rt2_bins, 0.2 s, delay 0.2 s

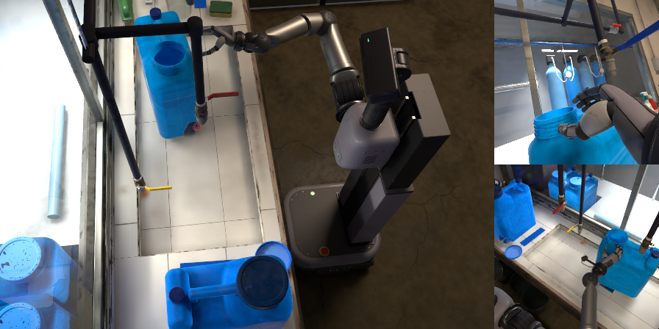R 566 -289 357, 88 44 -19, 47 -73 49, 44, tips 13 11 105, 18 67 105, 3 68 105, -11 68 102. Camera 596 772 1566, -9 -45 -89, -99 12 4

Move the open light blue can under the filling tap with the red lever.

0 133 121 128 100 136 126 117 128 128 128 128 128 128 128 128 128 128 128 128
